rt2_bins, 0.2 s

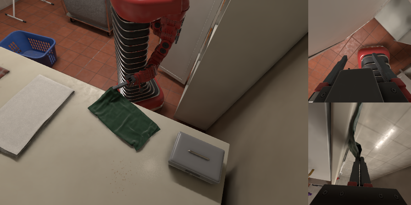R -363 -444 953, -95 -28 12, 20 -25 95, 2. L 407 169 697, 0 0 -100, 0 -100 0, 80. Camera -451 -1032 1750, 29 45 -84, 92 -38 12

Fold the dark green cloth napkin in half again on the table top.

0 131 119 142 156 131 128 255 128 128 128 128 128 128 0
